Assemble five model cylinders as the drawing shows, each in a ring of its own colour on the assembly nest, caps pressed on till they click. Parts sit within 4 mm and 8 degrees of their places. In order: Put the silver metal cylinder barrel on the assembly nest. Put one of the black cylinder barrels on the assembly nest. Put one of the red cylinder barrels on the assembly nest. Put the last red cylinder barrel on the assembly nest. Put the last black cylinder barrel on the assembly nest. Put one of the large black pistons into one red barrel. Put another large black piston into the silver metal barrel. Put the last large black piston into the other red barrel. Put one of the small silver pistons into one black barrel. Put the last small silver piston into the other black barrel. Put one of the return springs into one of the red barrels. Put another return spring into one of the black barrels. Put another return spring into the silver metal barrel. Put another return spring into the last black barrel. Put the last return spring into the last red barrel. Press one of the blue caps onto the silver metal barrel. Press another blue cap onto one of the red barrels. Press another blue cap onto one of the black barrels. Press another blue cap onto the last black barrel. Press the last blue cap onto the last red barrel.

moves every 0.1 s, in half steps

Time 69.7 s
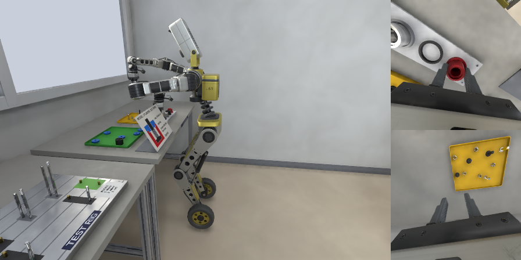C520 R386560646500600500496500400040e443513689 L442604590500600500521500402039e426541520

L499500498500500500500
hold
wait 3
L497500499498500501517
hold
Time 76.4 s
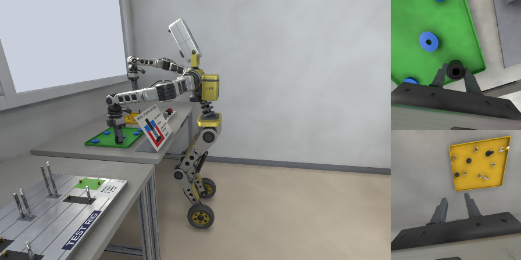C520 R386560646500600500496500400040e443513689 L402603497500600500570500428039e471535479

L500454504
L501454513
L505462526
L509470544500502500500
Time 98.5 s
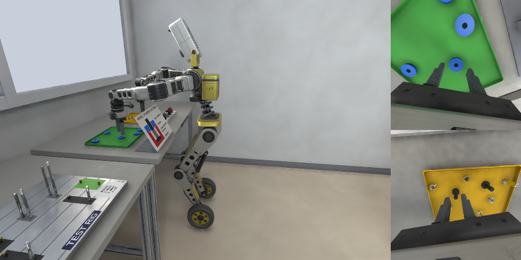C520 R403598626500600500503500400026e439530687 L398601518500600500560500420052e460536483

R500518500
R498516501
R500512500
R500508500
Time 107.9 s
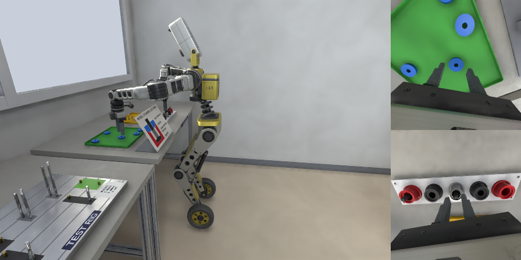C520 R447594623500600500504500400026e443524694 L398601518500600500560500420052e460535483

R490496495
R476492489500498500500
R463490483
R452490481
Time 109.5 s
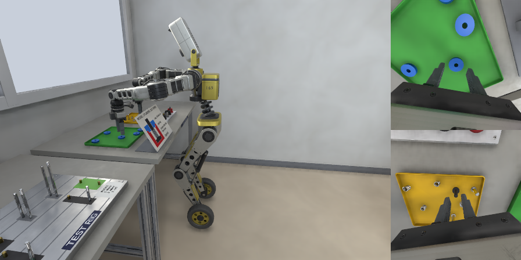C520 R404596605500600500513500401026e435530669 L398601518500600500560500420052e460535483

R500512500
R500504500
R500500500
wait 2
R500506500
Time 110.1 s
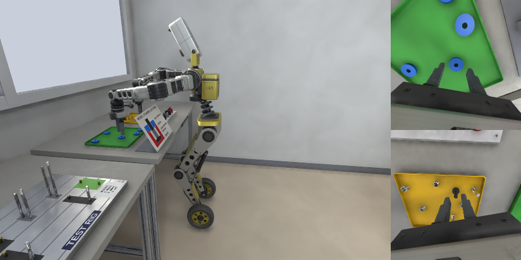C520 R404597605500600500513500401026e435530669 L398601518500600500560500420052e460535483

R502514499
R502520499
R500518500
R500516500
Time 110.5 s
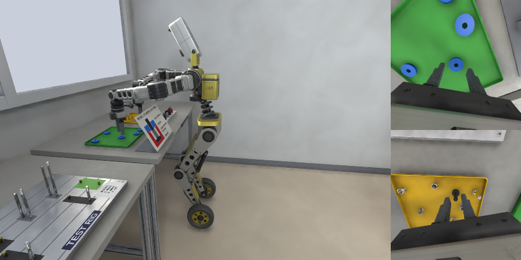C520 R404600605500600500512500401026e435532669 L398601518500600500560500420052e460535483

R500514500
hold
hold
R500500500500500500495
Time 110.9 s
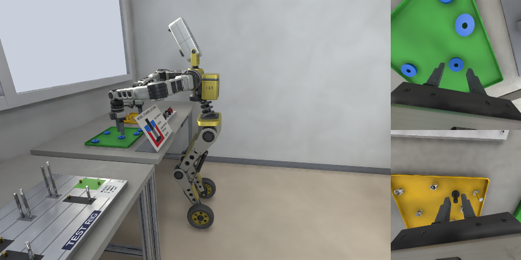C520 R404602605500600500513500401026e435533669 L398601518500600500560500420052e460535483

hold
R500500500500500500495
hold
R500500500500500500495
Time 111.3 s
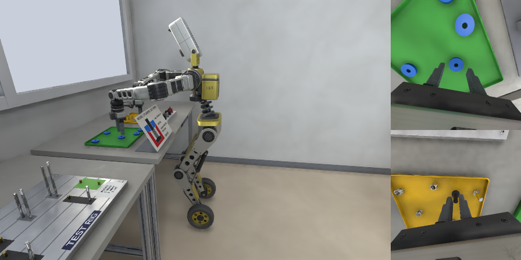C520 R404602605500600500513500401016e435533669 L398601518500600500560500420052e460535483

hold
R500500500500500500497
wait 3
R500500500500500500497
hold
hold
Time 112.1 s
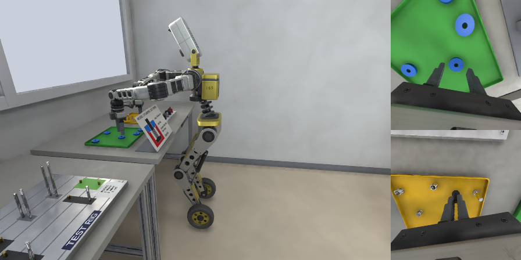C520 R404602605500600500513500401009e435533669 L398601518500600500560500420052e460535483

R500488500
R500476500
R502462499
R505454497
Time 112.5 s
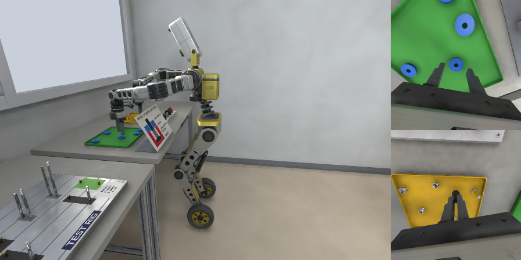C520 R404597605500600500513500401009e435531669 L398601518500600500560500420052e460535483

R515452493
R527458490
R544464484e503470501
R557472478
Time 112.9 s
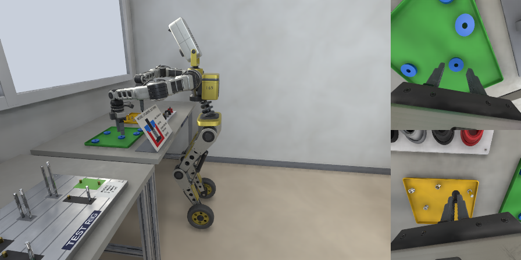C520 R410588602499600500513500401009e435525670 L398601518500600500560500420052e460535483

R570482472
R578490469
R578498469
R573502470
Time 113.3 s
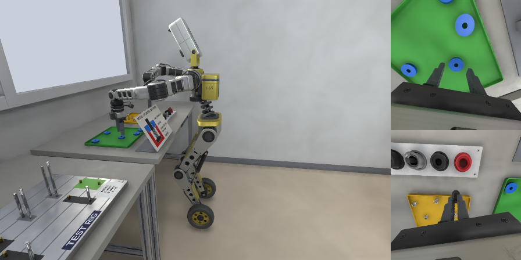C520 R426585596499600500513500401009e435522667 L398601518500600500560500420052e460535483

R565506475
R557506478
R546508483
R535510485
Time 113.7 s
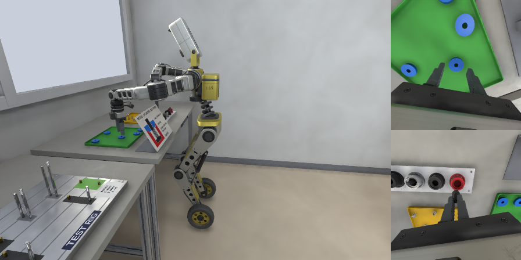C520 R438587592499600500513500401009e435522663 L398601518500600500560500420052e460535483

R524512489
R516512495
R506508498
hold
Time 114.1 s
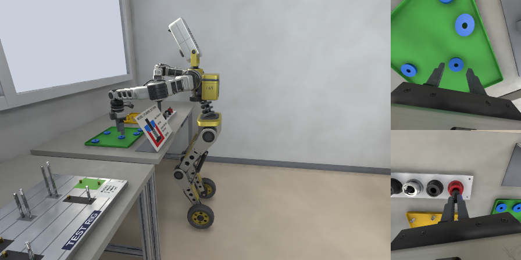C520 R442589590499600500513500401009e435523661 L398601518500600500560500420052e460535483

hold
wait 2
R501502502
R503506501
R503510501
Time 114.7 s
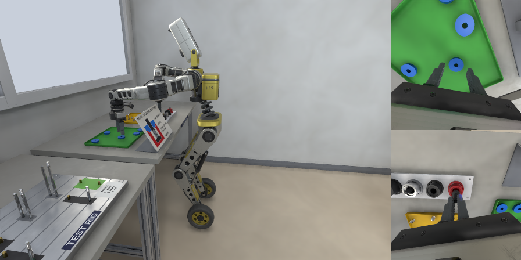C520 R442590590500600500513500401009e435523661 L398601518500600500560500420052e460535483

R502512499
R500510500
R500510500
R500508500
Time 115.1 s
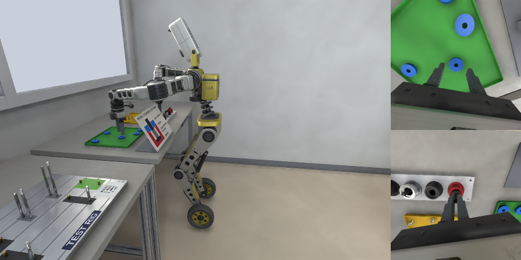C520 R442592590500600500513500401009e434524661 L398601518500600500560500420052e460535483

R500506500
R500506500
R500506500
R500506500
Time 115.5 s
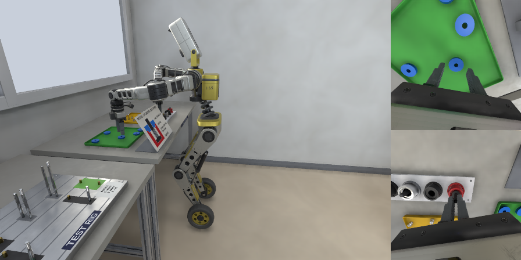C520 R442593590500600500513500401009e434525661 L398601518500600500560500420052e460535483

hold
R501508502
R500510500
R500510500
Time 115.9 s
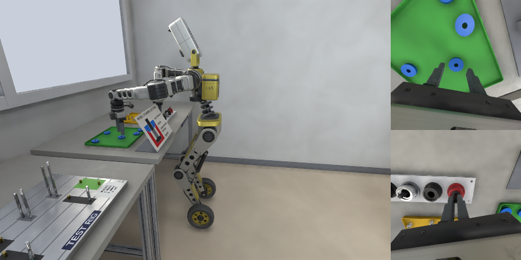C520 R442595590500600500513500401009e434526661 L398601518500600500560500420052e460535483

R500508500
R500510500
R500510500
R500508500
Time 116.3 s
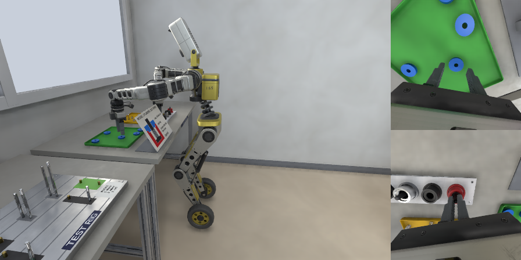C520 R442597590500600500513500401009e434527661 L398601518500600500560500420052e460535483

R500506500
R500504500
R500504500
hold
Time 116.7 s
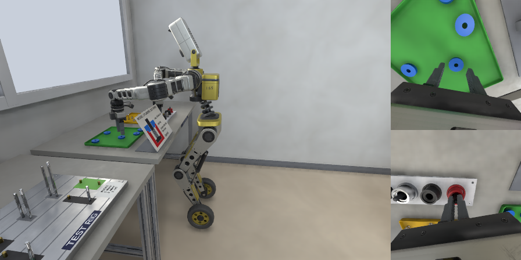C520 R442598590500600500513500401009e434527660 L398601518500600500560500420052e460535483

R499504498
hold
R500504500
R500500500
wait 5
R500500500500500500517
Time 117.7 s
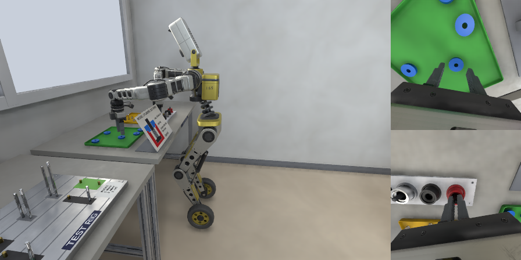C520 R442598590500600500513500401009e434528660 L398601518500600500560500420052e460535483

hold
hold
hold
R500496500
R500486500
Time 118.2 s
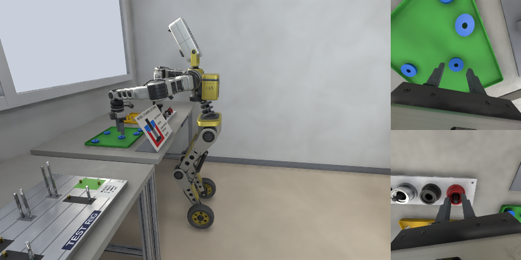C520 R442598590500600500513500401026e434528660 L398601518500600500560500420052e460535483

R501480502
R501480502
R500484500
R500490500
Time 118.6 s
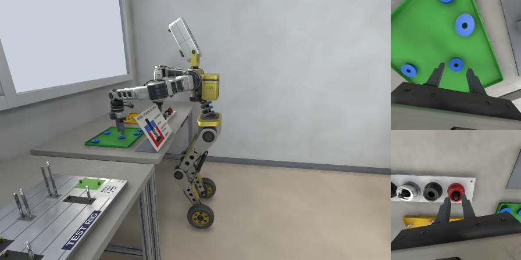C520 R442594590500600500513500401026e434525661 L398601518500600500560500420052e460535483

hold
hold
R488498500
R474494500
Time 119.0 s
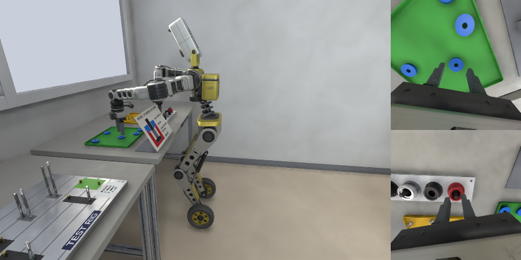C520 R441593590500600500513500401026e434525661 L398601518500600500560500420052e460535483

R458492501
R444492502499498498500
R430494502499496498500
R418496502500496500500
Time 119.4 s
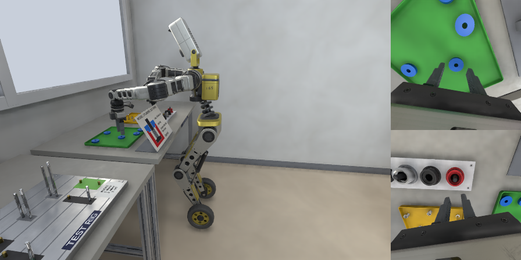C520 R430592591501600499514499401026e434526662 L398601518500600500560500420052e460535483

R414498503501496502500
R417498503
R426502502500496500500
R436508500
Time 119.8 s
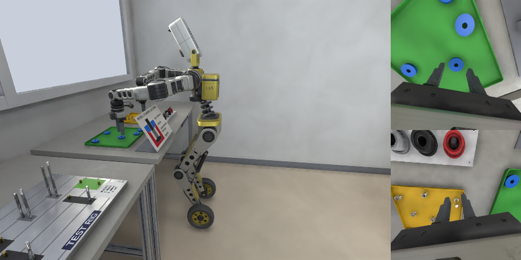C520 R412592591501600500517500401026e434528659 L398601518500600500560500420052e460535483

R451514501
R463520502499498503500
R477520501
R488518500
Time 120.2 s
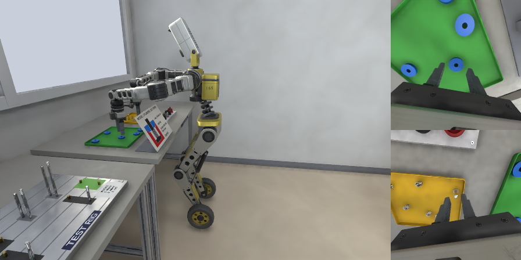C520 R404595591500600500518500402026e434531656 L398601518500600500560500420052e460535483

R497512499500500500500
hold
hold
hold
hold
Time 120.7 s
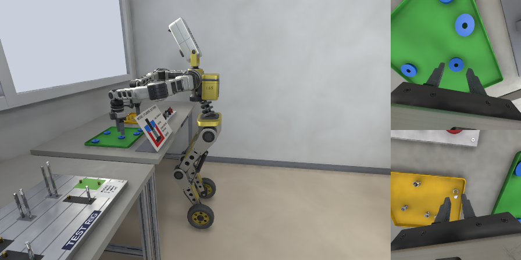C520 R403597591500600500518500402026e434531656 L398601518500600500560500420052e460535483

R501510502
R503522501
R503526501
R500520500
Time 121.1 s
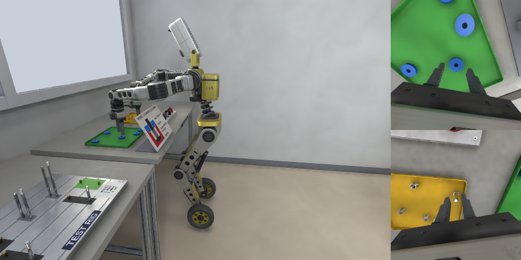C520 R404601592500600500518500402026e434533656 L398601518500600500560500420052e460535483

R500512500
hold
hold
R500500500500500500495
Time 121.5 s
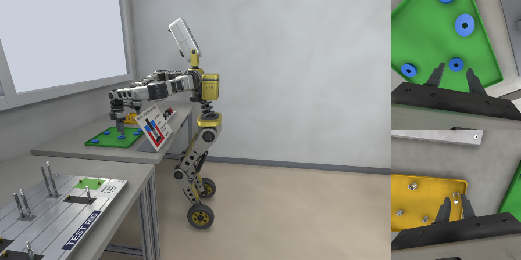C520 R404602591500600500518500402026e434534656 L398601518500600500560500420052e460535483

hold
R500500500500500500495
hold
R500500500500500500495
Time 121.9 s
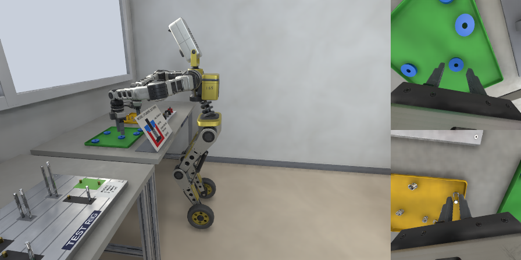C520 R404602591500600500518500402011e434534656 L398601518500600500560500420052e460535483

hold
R500500500500500500497
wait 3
R500500500500500500497
hold
hold
R500488500
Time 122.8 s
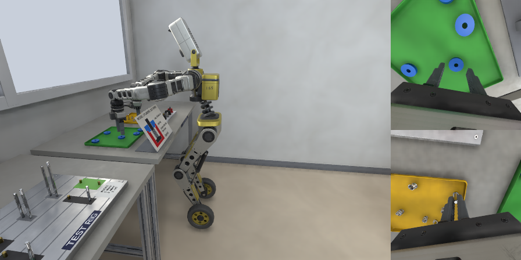C520 R404602591500600500518500402009e434534656 L398601518500600500560500420052e460535483

R500474500
R503458501
R507450503
R514450507
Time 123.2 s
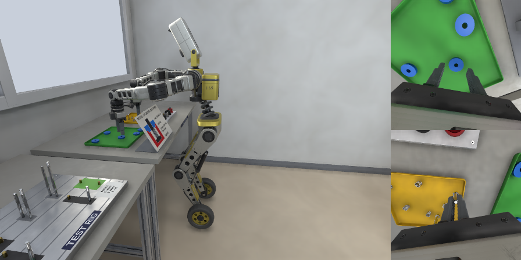C520 R404594592500600500518500402009e434530657 L398601518500600500560500420052e460535483

R528458511
R546466516500502500500
R561474521
R576484525502504499500
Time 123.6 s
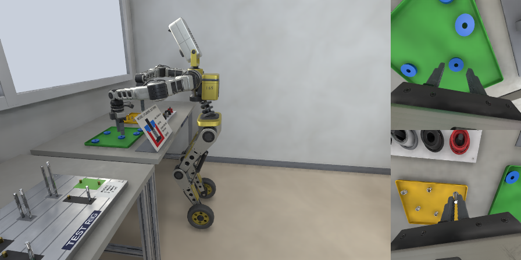C520 R413586595500600500517500401009e435525664 L398601518500600500560500420052e460535483

R586492530
R584498532499504498500
R579500530e508486538
R571504526502502499500
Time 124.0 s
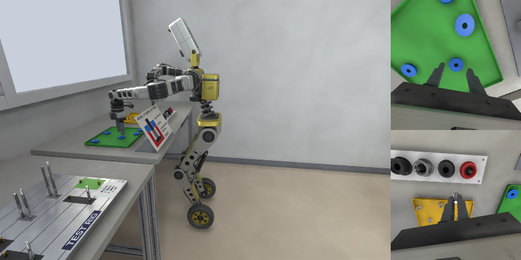C520 R431585602500600499514499401009e436522673 L398601518500600500560500420052e460535483

R562506522502502499500
R550510518
R539512516
R525516510
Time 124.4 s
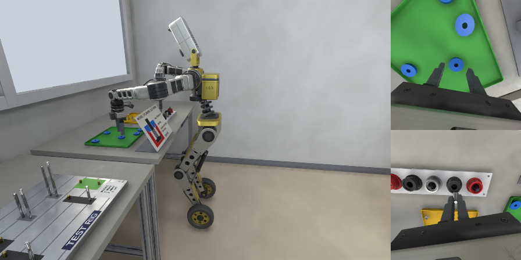C520 R442587606500600500514500401009e437521677 L398601518500600500560500420052e460535483

R513516506500502500500
R506510501
hold
hold
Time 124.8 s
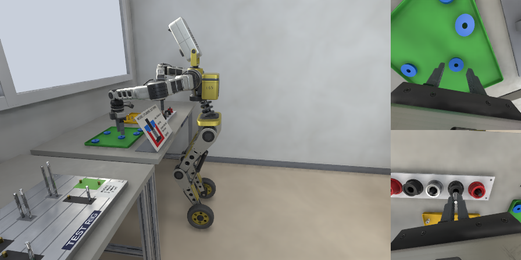C520 R444589607500600500513500401009e437522677 L398601518500600500560500420052e460535483

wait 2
R500502500
R502506499
R503510501
R501510502
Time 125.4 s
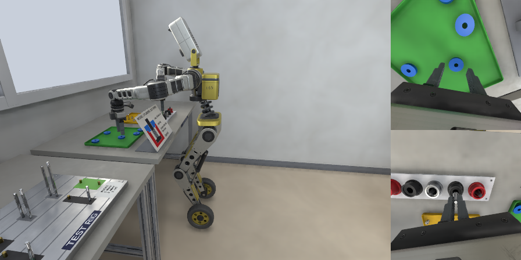C520 R444590606500600500513500401009e437523677 L398601518500600500560500420052e460535483

R500510500
R500510500
R500508500
R500506500
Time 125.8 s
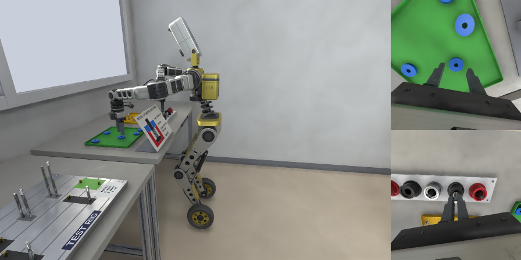C520 R444592607500600500513500401009e436524677 L398601518500600500560500420052e460535483

R500506500
R500506500
R500504500
R500504500
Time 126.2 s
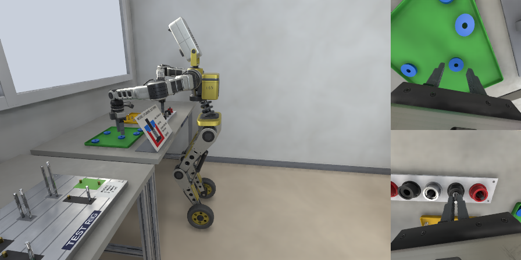C520 R444594607500600500513500401009e436525677 L398601518500600500560500420052e460535483

R500506500
R500510500
R500510500
R500510500
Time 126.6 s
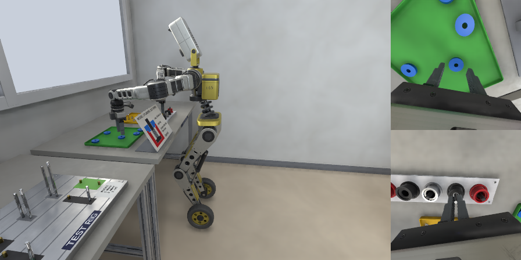C520 R444595607500600500513500401009e436526677 L398601518500600500560500420052e460535483

R500510500
R500510500
R500508500
R500506500
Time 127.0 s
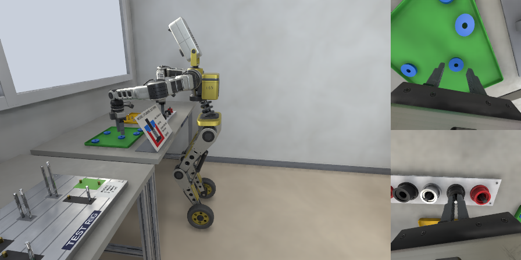C520 R444597607500600500513500401009e436527677 L398601518500600500560500420052e460535483

R500504500
R500504500
hold
R500504500
